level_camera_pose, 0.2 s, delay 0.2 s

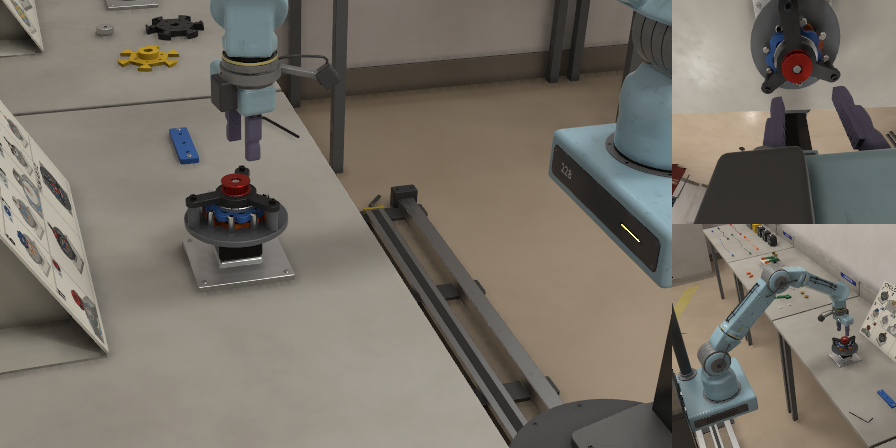R -87 579 1194, 0 100 0, -45 -1 90, 48. Base. Camera 743, 1 49 87, 100 -2 0
R478645549500600500455499590048 B500500500

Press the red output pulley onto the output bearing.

R483636551500600500455499590048
